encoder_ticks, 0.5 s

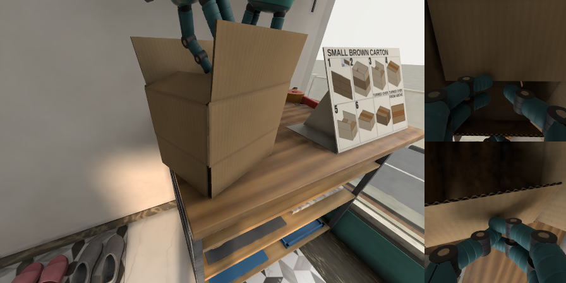R joints 94 47 -64 76 89 -85 7, 589 -117 239, 19 16 -97, 73 64 25, 0, tips 0 -1 143, 12 1 144, -12 0 145. L joints 143 32 -134 97 -34 28 93, 492 -21 235, 24 -28 -93, 75 66 0, 13, tips 0 19 145, 12 -11 144, -12 -13 146. Torso joints 480. Base. Head -3 32. Camera 196 -4 256, 85 -4 -53, -5 -100 0
3115,2580,1318,2910,3064,1081,2133,0,0,-1,143,12,1,144,-12,0,145,3680,2414,528,3157,1658,2372,3101,13,0,19,145,12,-11,144,-12,-13,146,480,0,0,2048,2014,2412

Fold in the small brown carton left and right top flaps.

3097,2576,1314,2930,3051,1097,2151,0,0,19,129,12,-16,135,-12,-17,135,3666,2395,523,3144,1653,2353,3105,0,0,9,145,12,-10,147,-12,-4,147,479,0,0,2048,2014,2411
